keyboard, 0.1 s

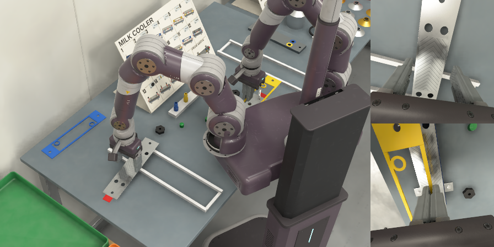R 222 1324 1364, 1 100 1, -80 0 60, 5. L -188 1399 1123, 1 100 1, -86 0 52, 68. Base. Camera 1445, 0 73 68, 100 0 0

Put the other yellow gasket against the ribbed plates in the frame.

R> a13 s7 x5 L> a1 f3 s2
